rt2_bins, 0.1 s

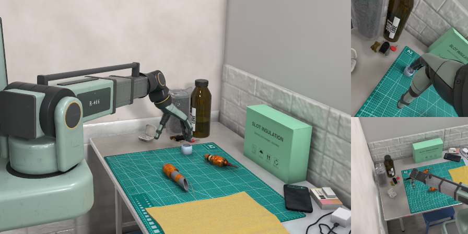R 543 431 78, -14 0 -99, 99 0 -14, 96, tips 15 -12 123, 21 106 124, 4 106 125, -13 107 122. Camera -24 -980 661, 36 88 -32, 93 -37 2

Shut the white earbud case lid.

0 127 132 130 128 128 128 0 128 132 128 128 127 128 128 127 128 128 127 129
